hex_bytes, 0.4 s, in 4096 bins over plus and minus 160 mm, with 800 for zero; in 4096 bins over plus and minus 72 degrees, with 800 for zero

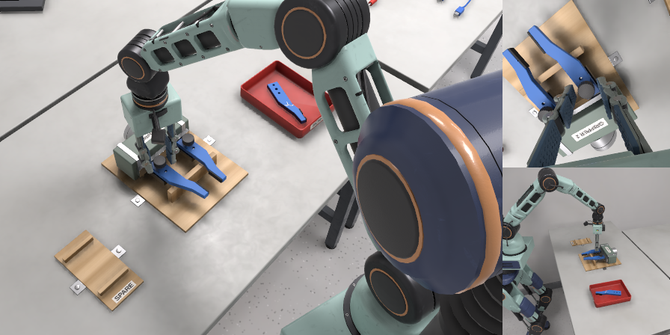R -146 908 684, 0 100 0, -87 0 -50, 38. Base. Camera 1845, 4 81 59, 100 -5 0

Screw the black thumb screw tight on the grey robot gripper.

8067F7804805803307B8B800800800
